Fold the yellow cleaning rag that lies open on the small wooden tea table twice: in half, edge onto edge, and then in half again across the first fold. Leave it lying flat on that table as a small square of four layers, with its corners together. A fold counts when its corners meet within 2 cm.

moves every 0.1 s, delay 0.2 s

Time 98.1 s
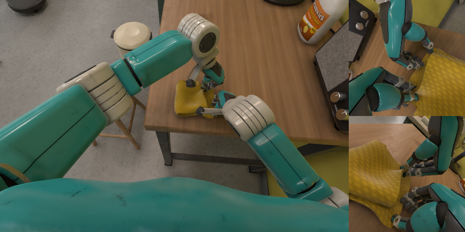C566 R526602303480598505523500597017t510518582i514544583m502545583r492544581l482546572e561578241 L521596316475596510404474512000t509473583i515466583m501468584r491471581l483470572e471558286

L502501497
L500500498
hold
hold
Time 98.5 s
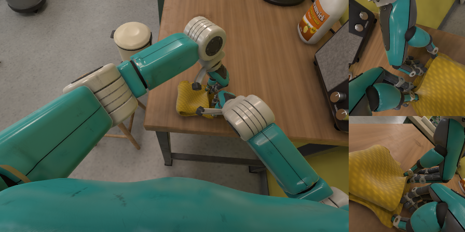C566 R526602303480598505523500597017t510518582i514544583m502545583r492544581l482546572e561578241 L524597315475596510404474512000t509473583i515466583m501468584r491471581l483470572e473558285

L500499500t505471485i497515492m502508495r500499500l499499500
L501498500t503487494i498504498m501500498r499492501l498493501e503494504
L502498500t501506499i499491500m500489499r500485500l498484500e503492505
L502498501t501513499i499488499m499487499r501484500l499483500e504493503
L502498501t502515499i499487499m500487499r501491499l500487498e505495502
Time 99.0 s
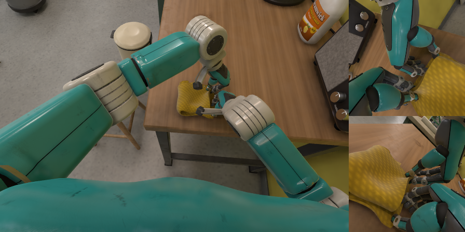C566 R526602303480598505523500597017t510518582i514544583m502545583r492544581l482546572e561578241 L524597315475596509404474512000t508473583i514465583m503465584r491466581l482467573e473557286

L502498501t501510500i500492500m500493500r501494499e504495502
L502498500t500504500i500497500m500498500l501497499e504494502
R500502499500500500500 L502497501e504493502
L502492502t500499500i500501500e504491504
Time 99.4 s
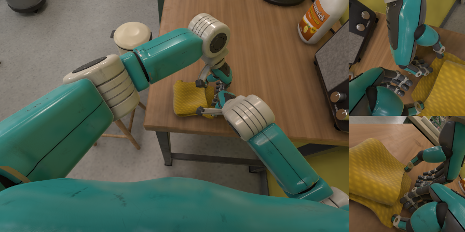C566 R526601303480598505523500597017t510518582i514544583m502545583r492544581l482546572e561578241 L525596316475596509404474512025t510487582i514452583m502451583r492453580l481452572e474554287

L501487503500499500500t500501500i500498500m500498500r500498500l500497500e502488505
R499501499 L499488503499493499500r500498500e498489505
L496493504498486498500t500502500e494493504
L495496504498482498500e492497502
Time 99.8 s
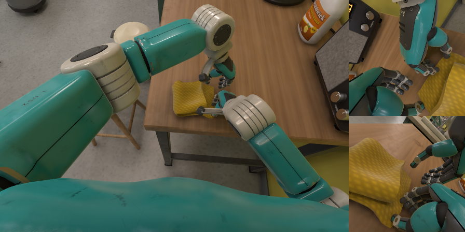C566 R526601303479598505523500597017t510517582i514544583m502545583r492544581l482546572e561578241 L526592318475596508404474508027t510487582i514451583m502450583r492451580l482449572e475550289

L495497504498481498500
Rt498497501 L494498504498481497500
L494498504498482497500
L494499504498482498500
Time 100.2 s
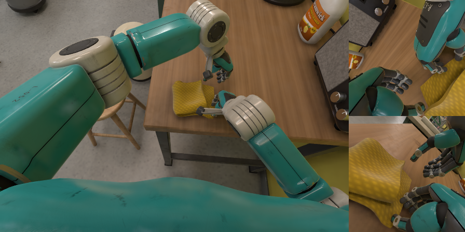C566 R526601303479598505523500597017t510517582i514544583m502545583r492544581l482546572e561578241 L525591320477597498404477483029t510488582i514450583m502450583r492450580l482448572e471549290

L494500504498481498500
L494500504498481498500
Rt498497500 L494500504498482498500
L494501504498482498500
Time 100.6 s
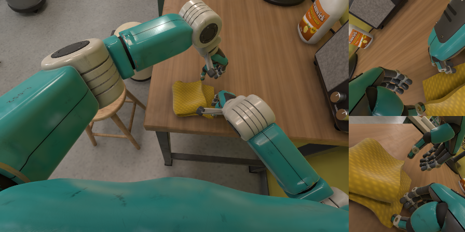C566 R526601303479598505523500597017t510518582i514544583m502545583r492544581l482546572e561578241 L523591322481598491410479462029t510488582i514450583m502450583r492450580l482448572e469550290

Ri500502500 L494502503498482498500
L495502503498481498500
L495502503498481498500
Ri500501500 L495502504499482497500
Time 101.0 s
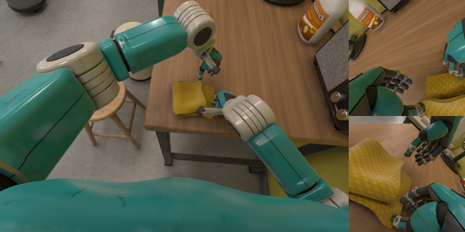C566 R526601303479598505523500597017t510518582i514544583m502545583r492544581l482546572e561578241 L521592323487598484423480440029t510488582i514450583m502450583r492450580l482448572e467551289

L494503504499482497500
L494504503498482498500
L495503502498482498500
L496503502498482498500e500500500
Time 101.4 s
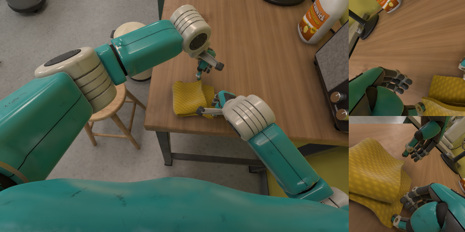C566 R526601303479598505523500597017t510518582i514545582m502545583r492544581l482546572e561578241 L519594325496598479441481422029t510488582i514450583m502450583r492450580l482448572e465553289

L496503502498484498500
L496502502499487499500
L497501501499491499500
Rt498496501 L498500500500495499500
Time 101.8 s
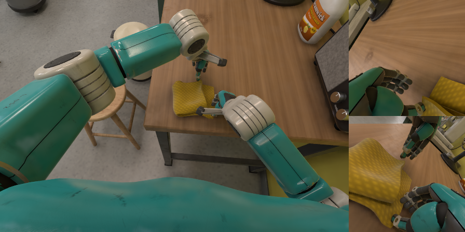C566 R526601303479598505523500597017t510518582i514545582m502545583r492544581l482546572e561578241 L518595327504597476461479410029t510488582i514450583m502450583r492450580l482448572e465554288

L499500499
L499500498500500500500
hold
hold
Rt498496500i501501501 L497499498498499503500t500495500i500502500m500501500r500502500l500502500
